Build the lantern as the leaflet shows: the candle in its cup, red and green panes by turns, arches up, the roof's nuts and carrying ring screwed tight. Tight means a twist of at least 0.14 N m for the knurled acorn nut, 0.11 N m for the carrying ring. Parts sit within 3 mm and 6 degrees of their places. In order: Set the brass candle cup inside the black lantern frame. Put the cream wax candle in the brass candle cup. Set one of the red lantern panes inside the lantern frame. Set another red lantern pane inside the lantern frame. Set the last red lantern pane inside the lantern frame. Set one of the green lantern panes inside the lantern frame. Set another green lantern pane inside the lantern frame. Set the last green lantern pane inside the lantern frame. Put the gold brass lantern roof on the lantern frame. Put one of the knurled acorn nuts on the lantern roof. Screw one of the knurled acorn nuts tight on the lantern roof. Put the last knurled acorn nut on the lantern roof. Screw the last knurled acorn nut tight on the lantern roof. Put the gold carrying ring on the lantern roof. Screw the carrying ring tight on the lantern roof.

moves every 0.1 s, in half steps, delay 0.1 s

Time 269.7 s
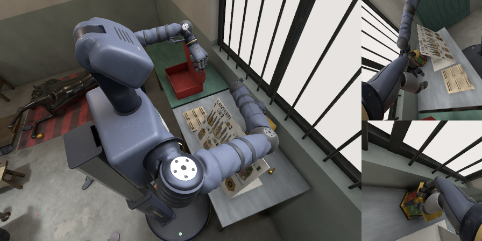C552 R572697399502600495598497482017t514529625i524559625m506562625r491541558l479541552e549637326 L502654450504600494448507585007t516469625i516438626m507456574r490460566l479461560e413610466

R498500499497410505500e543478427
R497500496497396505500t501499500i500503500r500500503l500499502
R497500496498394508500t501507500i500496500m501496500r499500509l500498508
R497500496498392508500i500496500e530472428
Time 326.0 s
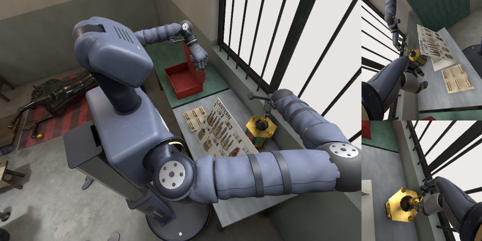C552 R577671383500600499533501595029t515524625i524568625m506568626r490540566l479539560e564594286 L502654450504600494448507585007t516469625i515438626m506456575r490460566l478461560e413610466

R506500501502440501500i500495500m500499499e506562492
R504500502500436500500i500495500e506584496
R500500500500434500500i500495500e501586507
R498500499500422500500t500499500i500495500e497588534
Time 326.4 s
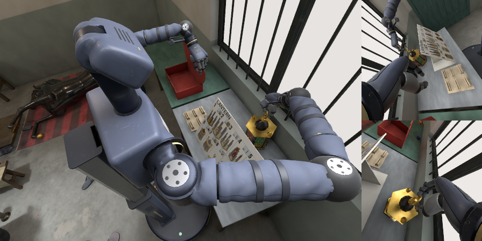C552 R578671383500600499494501600025t515524624i524563625m506565625r490540566l479539560e565605284 L502654450504600494448507585007t516469625i515438626m506456575r490460566l478461560e413610466

R498500499500406500500i500495500
R496500500501422503500i500495500
R497500501502462501500i500494500
Ri500494500
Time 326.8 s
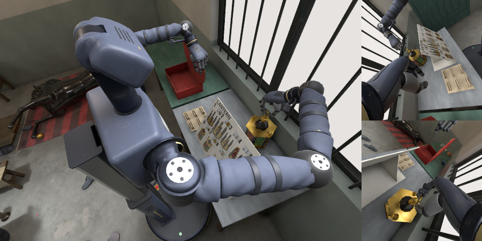C552 R578671383499600500438499578023t515523624i524556626m506566625r490540566l479539560e564618294 L502654451504600494448507585007t516469625i515438626m506456575r490460566l478461560e413610466

Rt500502500i499499499
R501498498498524499500t501510499i498497498m500496499r500500499l500500499
R501500498498564499500t501512498i499497498m500494498r500500497l501500497
R500500500500586500500t501509498i500498499m500496499
